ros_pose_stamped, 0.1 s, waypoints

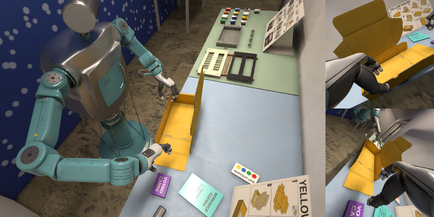R 554 -299 897, 19 17 -97, 24 95 22, 70, tips 15 4 125, 21 89 126, 4 89 126. L 448 35 888, 8 -33 -94, -100 -8 -5, 40, tips 15 -20 124, 22 -74 125, 4 -75 126. Base. Camera 763 -569 1590, -33 57 -75, 91 39 -11
right_pose: {position: {x: 0.5537, y: -0.2987, z: 0.8974}, orientation: {x: 0.128, y: 0.983, z: 0.099, w: 0.082}}
right_gripper: {position: 0.0699}
right_thumb: {thumb_x: 0.0153, thumb_y: 0.0044, thumb_z: 0.1247}
right_index: {index_x: 0.0208, index_y: 0.0890, index_z: 0.1257}
right_middle: {middle_x: 0.0040, middle_y: 0.0895, middle_z: 0.1256}
left_pose: {position: {x: 0.4476, y: 0.0346, z: 0.8882}, orientation: {x: 0.721, y: -0.671, z: 0.144, w: 0.097}}
left_gripper: {position: 0.0400}
left_thumb: {thumb_x: 0.0151, thumb_y: -0.0195, thumb_z: 0.1243}
left_index: {index_x: 0.0216, index_y: -0.0745, index_z: 0.1251}
left_middle: {middle_x: 0.0039, middle_y: -0.0746, middle_z: 0.1255}
base: {forward: 0.0000, left: 0.0000, turn_left: 0.000}

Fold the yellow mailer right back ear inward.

right_pose: {position: {x: 0.5911, y: -0.3134, z: 0.8487}, orientation: {x: 0.033, y: 0.990, z: 0.095, w: 0.096}}
right_gripper: {position: 0.0703}
right_thumb: {thumb_x: 0.0154, thumb_y: 0.0045, thumb_z: 0.1247}
right_index: {index_x: 0.0208, index_y: 0.0888, index_z: 0.1257}
right_middle: {middle_x: 0.0043, middle_y: 0.0898, middle_z: 0.1255}
left_pose: {position: {x: 0.4503, y: 0.0157, z: 0.8385}, orientation: {x: 0.733, y: -0.658, z: 0.144, w: 0.099}}
left_gripper: {position: 0.0404}
left_thumb: {thumb_x: 0.0152, thumb_y: -0.0196, thumb_z: 0.1243}
left_index: {index_x: 0.0207, index_y: -0.0750, index_z: 0.1251}
left_middle: {middle_x: 0.0046, middle_y: -0.0745, middle_z: 0.1261}
